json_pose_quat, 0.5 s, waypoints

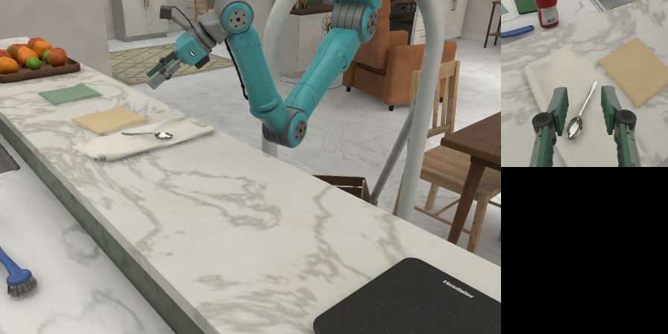R 832 -499 1204, 12 -78 -61, -95 -27 15, 36. Camera 1837 -178 1479, -89 -9 -44, -10 100 0
{"arm": {"position": [0.832, -0.499, 1.204], "rotation": [0.317, 0.735, -0.516, 0.303], "gripper": 0.036}}

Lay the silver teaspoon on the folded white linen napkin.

{"arm": {"position": [0.832, -0.493, 1.223], "rotation": [0.294, 0.735, -0.514, 0.331], "gripper": 0.039}}
